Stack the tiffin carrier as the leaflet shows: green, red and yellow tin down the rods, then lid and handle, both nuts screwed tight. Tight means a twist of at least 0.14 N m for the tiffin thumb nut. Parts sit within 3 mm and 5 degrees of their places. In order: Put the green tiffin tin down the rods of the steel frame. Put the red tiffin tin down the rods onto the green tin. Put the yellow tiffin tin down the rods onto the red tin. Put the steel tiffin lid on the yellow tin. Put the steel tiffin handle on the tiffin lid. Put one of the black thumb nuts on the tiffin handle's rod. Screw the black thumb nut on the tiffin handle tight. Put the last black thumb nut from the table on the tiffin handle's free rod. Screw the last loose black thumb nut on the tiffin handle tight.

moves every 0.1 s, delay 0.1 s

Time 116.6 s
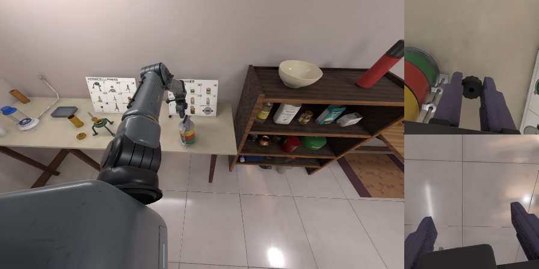C552 R618692183500600499518499402094e526645171 L465688437500600500523500597025e460570371 E580552

L500498500
L501491499
L503482498
L507473495
L510468490
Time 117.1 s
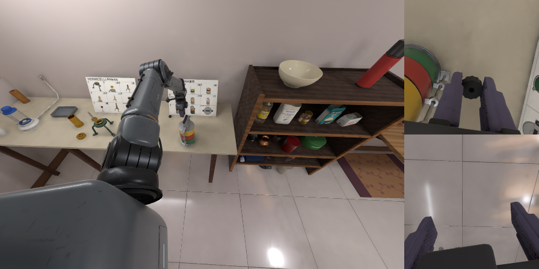C553 R618692182500600499518499402094e526645171 L466684436500600500523500597025e460565370 E580552

L513465484
L515466479
L517470477
L518477478
L516488483e507482493
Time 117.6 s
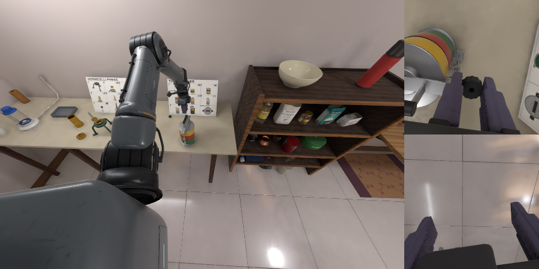C552 R618692183500600499518499402094e526645171 L474666427500600500523499597025e462543366 E580552

L512496488
L506500493
hold
hold
hold
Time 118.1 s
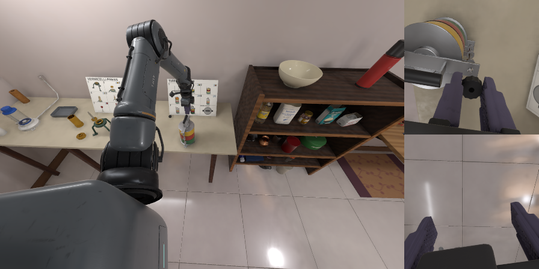C552 R618692183500600499518499402094e526645171 L479663422500600500523500597025e464538364 E580552

L499505498
L498510497
L498513497
L499513499
L500510500
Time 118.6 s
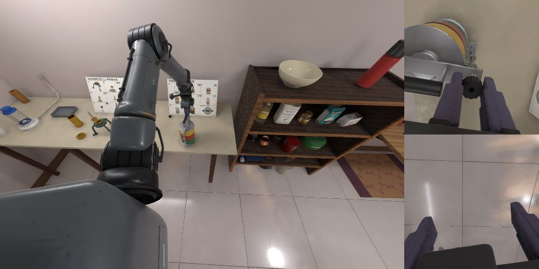C552 R618692183500600499518499402094e526645171 L478667421500600500523500597025e464540365 E580552

L500506501
L500504500
L500503500
L501502500
L501501500
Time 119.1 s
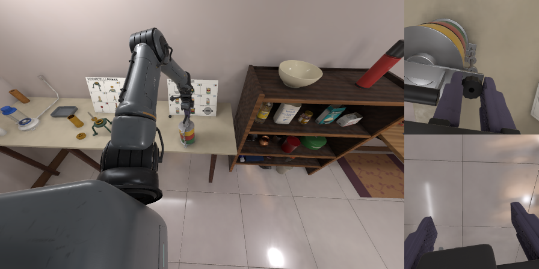C552 R618692183500600499518499402094e526645171 L478670421500600500523500597025e464543366 E580552

L501501500
L501501500
L501501500
L501502500
L500502500
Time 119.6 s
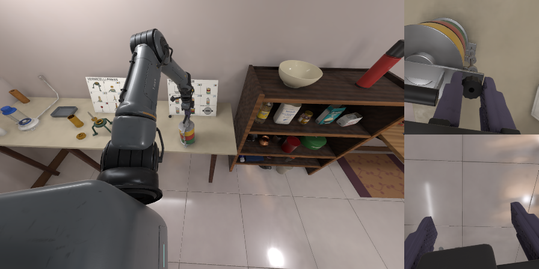C552 R618692183500600499518499402094e526645171 L479671421500600500523500597025e464544366 E580552

L499502501
L499502501
L499501500
hold
hold
L500500501499522500500
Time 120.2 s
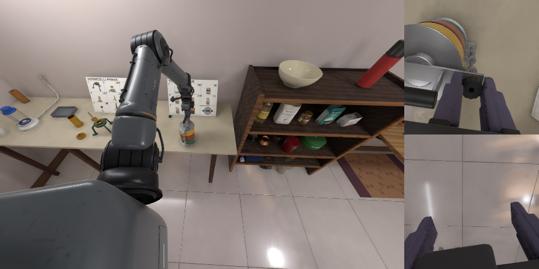C552 R618692183500600499518499402094e526645171 L479672421500600500523500597025e463544366 E580552

L500500501498544500500e518499499
L500500501498552500500
L500500501498553500500
L500500501497553499500
L500500501497553499500
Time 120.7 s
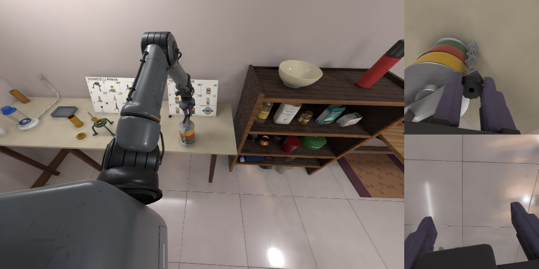C553 R618692182500600499518499402094e526645171 L479672422500600497587502549025e471544366 E580552

L501500501497553499500e522506499
L501500501497553499500
L501500500498553498500
L501500500498553497500
L501500500497553496500
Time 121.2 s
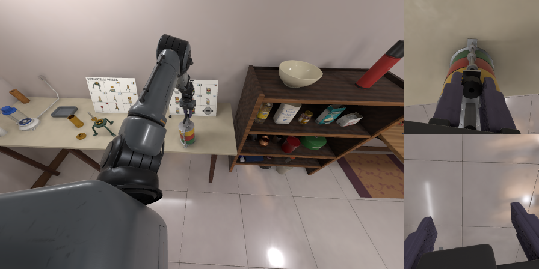C552 R618692183500600499518499402094e526645171 L480672422497600494588500453025e481547365 E580552

L502500500496552495500e505508501
L502500499496552495500e498505502
L501500499495552494500e494503502
L501500498495552493500e494504503
L501500498494552493500e493504503
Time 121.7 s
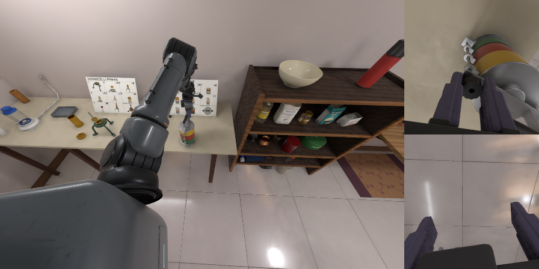C553 R617693187500600499521499402094e526646173 L474674422496600492511492401025e481551365 E580552

L500500498495552494500e493503503
L500500498496552494500e495502502
R500500500 L500500498496552494500e497502501
L500500498496549495514e499503501
L500500499497533497506
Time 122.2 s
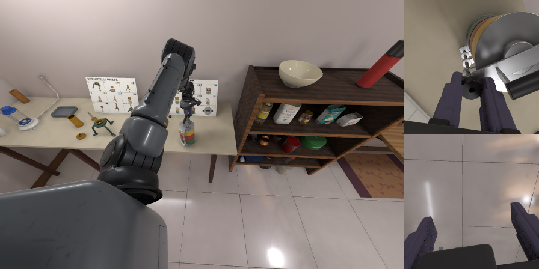C552 R617692183500600499518499402094e526645171 L481672420498599490421492439025e484550365 E580552

L500500499498516499500e498501501
hold
L500500500500501500500
hold
hold
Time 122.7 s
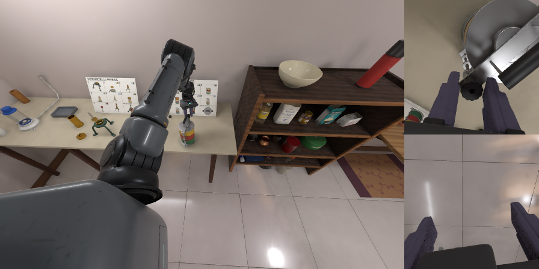C552 R617692183500600499518499402094e526645171 L481672420497599489409493458031e484551365 E580552

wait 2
L499500500500477503500
L499499501501454505500
L500499500502446506500
L500499500502445507500
L500500500501445507500
